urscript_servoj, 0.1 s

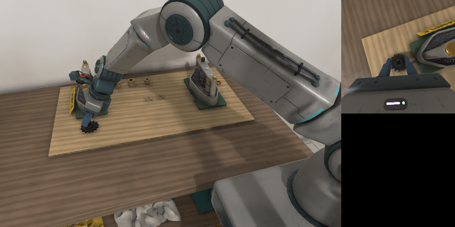R joints -46 58 -9 75 50 29 109, 566 513 53, 15 48 -87, 96 -29 0, 38. Torso joints 555. Base. Camera -132 403 613, 74 -20 -64, -27 -96 -1
servoj([-0.8010, 1.0139, -0.1565, 1.3106, 0.8727, 0.5138, 1.9033])
rq_move(168)
set_torso([0.555])
set_base([0.000, 0.000, 0.0000])

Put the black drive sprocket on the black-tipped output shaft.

servoj([-0.7923, 1.0324, -0.1429, 1.3073, 0.8806, 0.4973, 1.8873])
set_base([0.000, 0.000, 0.0003])
